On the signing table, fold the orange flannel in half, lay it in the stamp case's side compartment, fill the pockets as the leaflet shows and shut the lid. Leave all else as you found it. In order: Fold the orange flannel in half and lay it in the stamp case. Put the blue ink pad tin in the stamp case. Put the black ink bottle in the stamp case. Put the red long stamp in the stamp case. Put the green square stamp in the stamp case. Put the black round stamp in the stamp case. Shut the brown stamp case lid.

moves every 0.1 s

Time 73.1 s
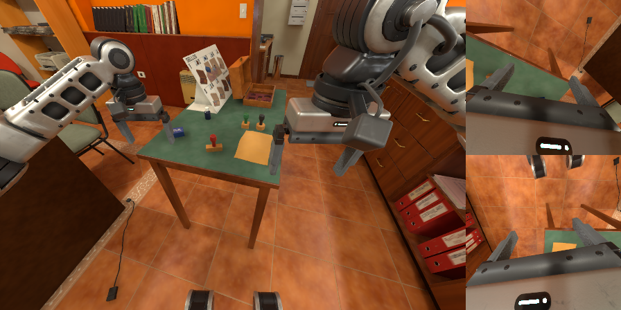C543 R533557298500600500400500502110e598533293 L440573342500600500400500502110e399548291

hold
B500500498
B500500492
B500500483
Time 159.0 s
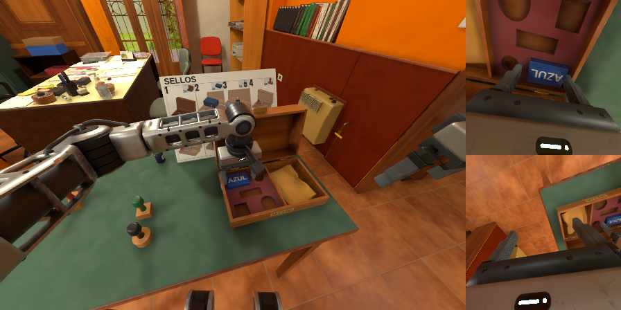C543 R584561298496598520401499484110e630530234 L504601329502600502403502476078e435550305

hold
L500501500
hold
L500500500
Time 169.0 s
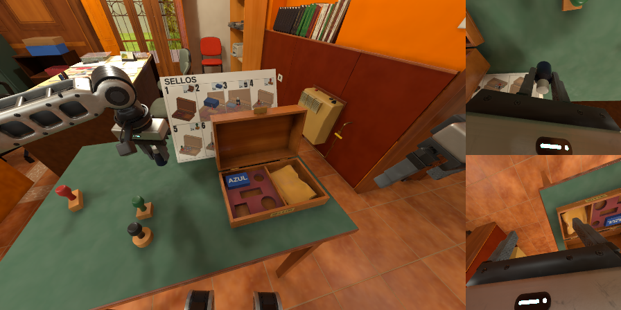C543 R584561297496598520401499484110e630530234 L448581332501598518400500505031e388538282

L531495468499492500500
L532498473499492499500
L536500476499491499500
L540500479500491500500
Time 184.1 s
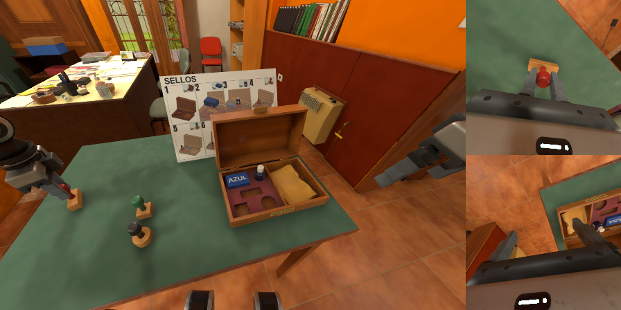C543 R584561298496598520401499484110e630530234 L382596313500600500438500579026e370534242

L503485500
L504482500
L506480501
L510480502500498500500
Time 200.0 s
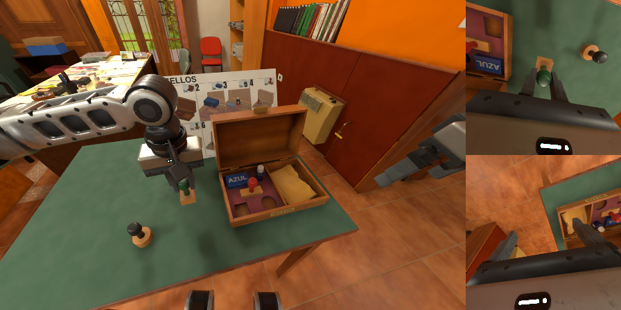C543 R584561298496598520401500484110e630530234 L473581307500600499403500474026e401538294

L539501497500501500500
L538500497
L536499498
L533499498
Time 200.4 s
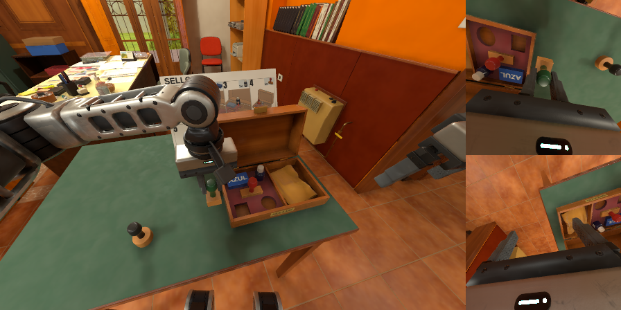C543 R584561298496598520401500484110e630530234 L489581306500600499403500475026e416538303

L530500498
L526502498
L524503499
L522505499
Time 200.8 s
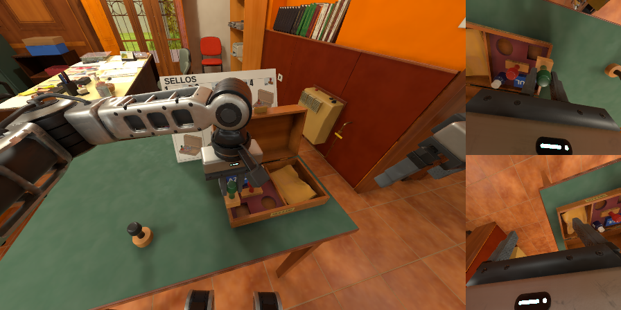C543 R584561298496598520401499484110e630530234 L501582305500600499403500475026e428538306

L520507500
L515509500
L510509499
L506509500
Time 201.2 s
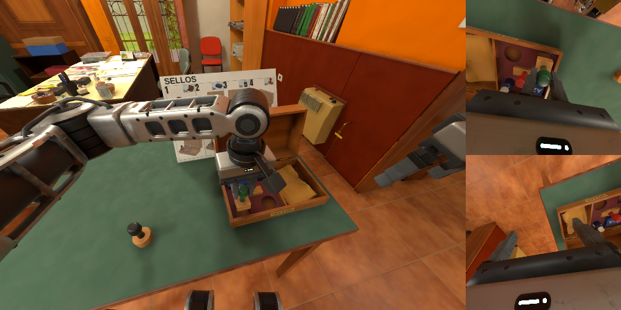C543 R584561298496598520401499484110e630530234 L506586305500600499403500475026e435540307

L503509500
L501509500e499500500
L500508500e499499500
L500506501e499501500
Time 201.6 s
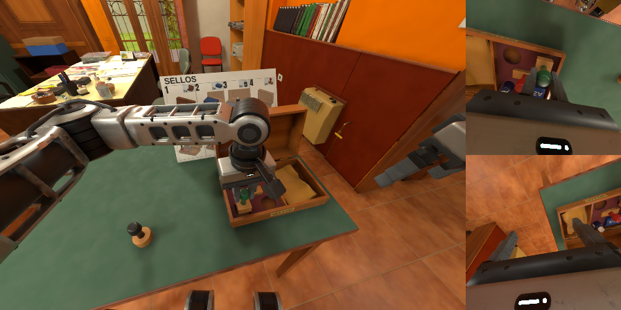C543 R584561297496598520401499484110e630530234 L507589305500600499403500475026e435541307

L500505500e499505499
Le499501500
hold
hold
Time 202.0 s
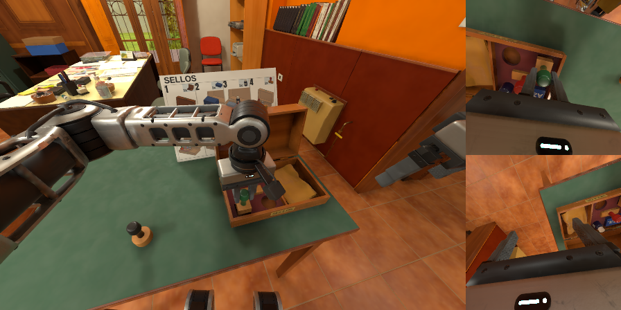C543 R584560297496598520401499484110e630530234 L507590305500600499403500475026e435541307

L500499501500501500500
hold
L500500500
hold
L499500498
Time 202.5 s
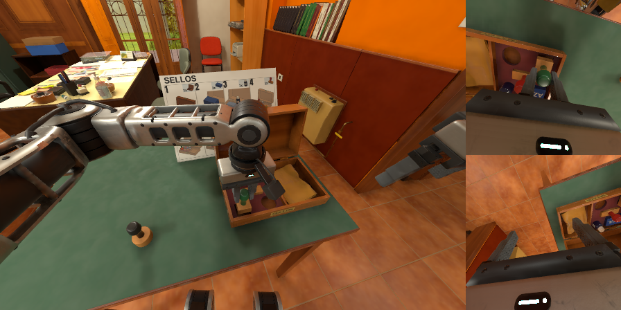C543 R584560298496598520401499484110e630530235 L507590305500600499403500476026e435541307

L498501498
L498502498
hold
L500501499
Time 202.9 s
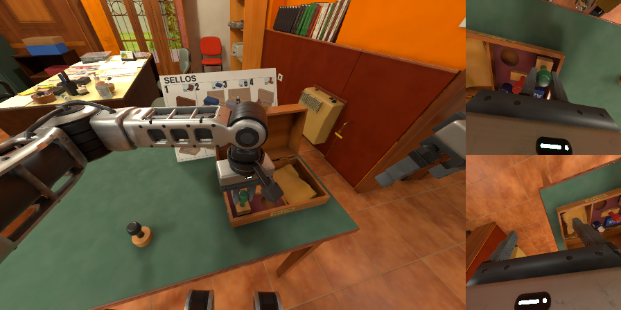C543 R584560298496598520401499484110e630530235 L506590304500600499403500476026e434541307

L501501500
hold
L500500500
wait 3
L500500499
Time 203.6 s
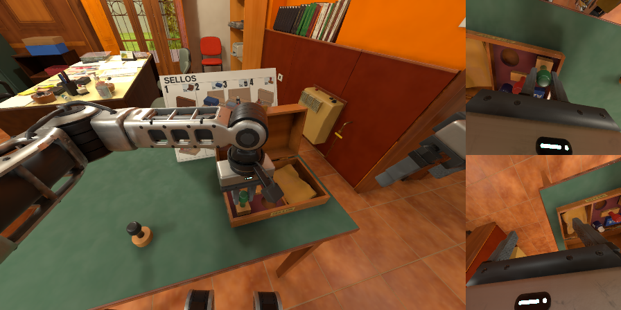C543 R584560298496598520401499484110e630530235 L506591304500600499403500476026e434541307

L500502499
L500503500
L500503500
L500503500
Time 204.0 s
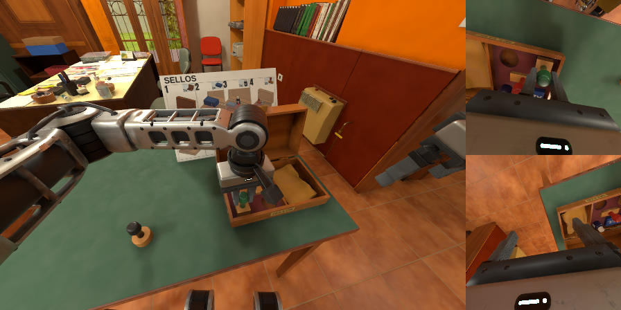C543 R584560298496598520401499484110e630530235 L506592304500600499403500476026e434542307

hold
hold
hold
L500501500
L500503500
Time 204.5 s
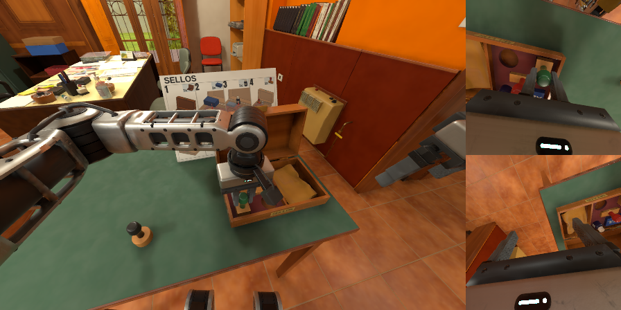C543 R584560298496598520401499484110e630530235 L506592304500600500403500476026e434542307

L500504501
L500503501
L500503500
L500503499
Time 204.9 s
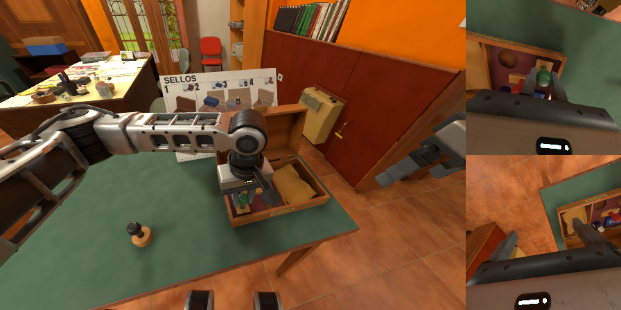C543 R584560298496598520401499484110e630530235 L506594304500600499403500476026e434543307

hold
hold
hold
L500499500500500500526
hold
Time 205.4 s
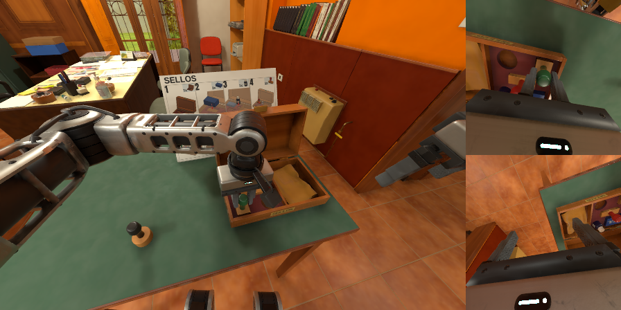C543 R584560298496598520401499484110e630530235 L506594304500600499403500476041e434543307

hold
hold
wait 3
L500496500
L500490499
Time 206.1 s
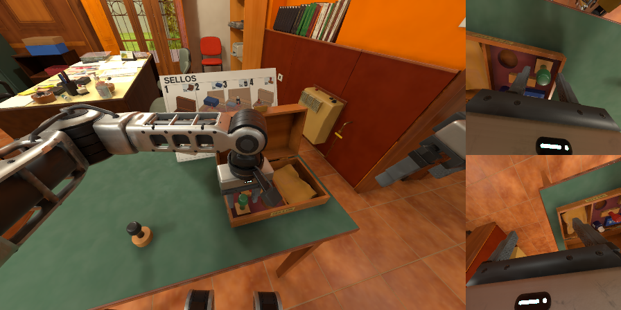C543 R584560298496598520401499484110e630530235 L506593304500600499403500476052e434543307

L500484499
L500479500
L499476500
L497478499
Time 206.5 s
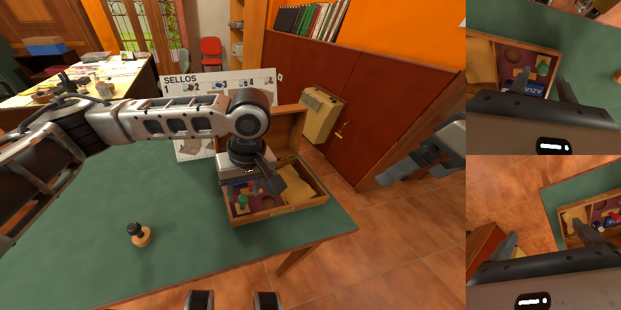C543 R584560298496598520401499484110e630530235 L506584304500600500403500476052e434539307

L497486499
hold
hold
hold
L495499499
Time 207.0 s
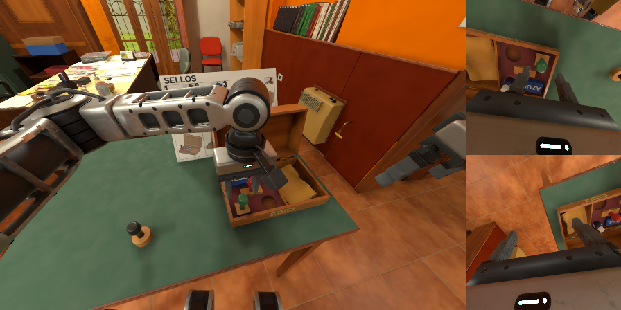C543 R584560298496598520401499484110e630530235 L505581303500600499403500476052e434537307

L489497498499500500500
L480495497498500499500
L473494496498500499500
L470494494498500499500
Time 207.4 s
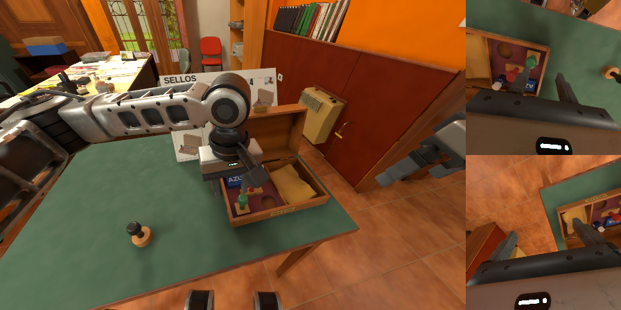C543 R584560298496598520401499484110e630530235 L497579302501600498403501476052e426537306

L470495492497500500500
L469497491497500500500
L467500491497500500500
L466502491497500500500
